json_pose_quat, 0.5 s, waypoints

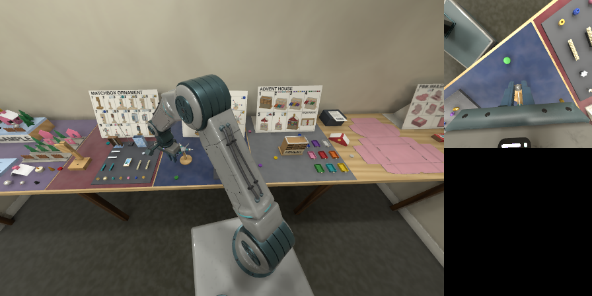R 507 285 102, 0 0 -100, 64 77 1, 14. Base. Camera 0 134 713, 65 -14 -75, -21 -98 0
{"arm": {"position": [0.507, 0.285, 0.102], "rotation": [0.000, 0.340, 0.941, 0.003], "gripper": 0.014}, "base": [0.000, 0.000, 0.000]}

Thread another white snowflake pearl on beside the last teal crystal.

{"arm": {"position": [0.514, 0.280, 0.102], "rotation": [0.000, 0.341, 0.940, 0.003], "gripper": 0.011}}
